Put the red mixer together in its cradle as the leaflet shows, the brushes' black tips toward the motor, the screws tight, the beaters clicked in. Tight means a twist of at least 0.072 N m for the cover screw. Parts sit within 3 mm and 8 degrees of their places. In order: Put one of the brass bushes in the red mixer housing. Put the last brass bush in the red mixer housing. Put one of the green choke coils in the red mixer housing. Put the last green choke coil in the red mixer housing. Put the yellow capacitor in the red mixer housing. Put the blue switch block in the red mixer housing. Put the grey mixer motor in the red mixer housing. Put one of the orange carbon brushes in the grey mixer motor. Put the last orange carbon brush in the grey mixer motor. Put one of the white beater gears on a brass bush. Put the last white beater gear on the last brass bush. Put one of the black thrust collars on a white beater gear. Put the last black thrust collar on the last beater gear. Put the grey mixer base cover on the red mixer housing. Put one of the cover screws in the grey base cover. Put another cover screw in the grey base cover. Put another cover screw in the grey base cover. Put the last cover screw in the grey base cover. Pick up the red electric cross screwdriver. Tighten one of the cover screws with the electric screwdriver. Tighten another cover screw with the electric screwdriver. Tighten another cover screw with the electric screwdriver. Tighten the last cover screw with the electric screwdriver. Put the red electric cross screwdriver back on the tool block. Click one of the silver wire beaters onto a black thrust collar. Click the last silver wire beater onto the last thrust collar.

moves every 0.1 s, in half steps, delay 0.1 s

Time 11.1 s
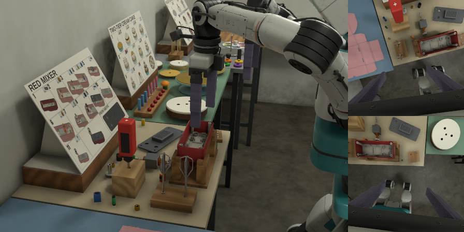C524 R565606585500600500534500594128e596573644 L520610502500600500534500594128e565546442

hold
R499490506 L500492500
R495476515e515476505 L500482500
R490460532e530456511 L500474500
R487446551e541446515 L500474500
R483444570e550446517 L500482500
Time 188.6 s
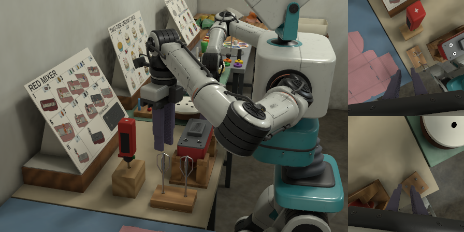C524 R533669599500600500577500564027e552584670 L495624487500600500555500583030e533581426

R499518504
R499520504
R500516500
R500510500
hold
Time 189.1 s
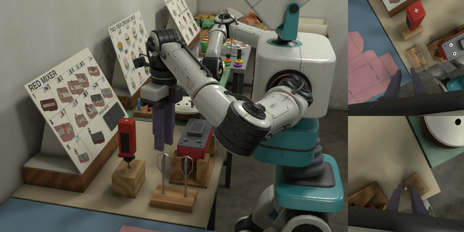C524 R533673600500600500577500564027e552586670 L495624487500600500555500583030e533581426

hold
R500500500500500500473
hold
hold
hold
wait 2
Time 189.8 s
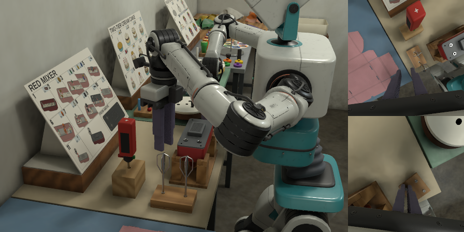C524 R533673600500600500577500564008e552586670 L495624487500600500555500583030e533581426

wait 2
R500480500
R500456500
R499428496500498500500
R500410492500496500500e509446494
R498398480500494500500
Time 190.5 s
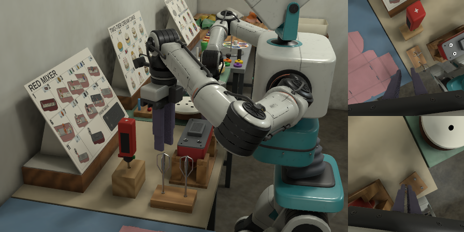C524 R532664600500600500576500565008e553582671 L495624487500600500555500583030e533581426

R498396468500492500500
R497412454502492498500
R497434442502492498500
R496460425500492500500e456462437
R495480418498494500500e452470430
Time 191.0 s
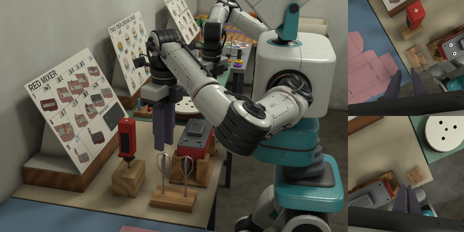C524 R532639588500600501571500570008e547566659 L495624487500600500555500583030e533581427

R494492428498496500500e458482437
R495498444e470488451
R500506465e482498469
R499512482
R499508492
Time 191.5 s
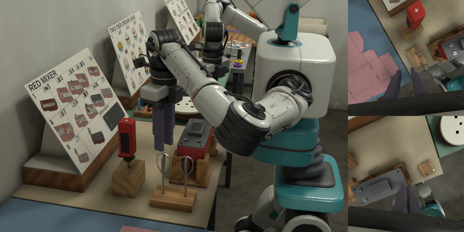C524 R531638573500600500569500572008e539563647 L495624487500600500555500583030e533581427

hold
R500500500500498500500
hold
hold
hold
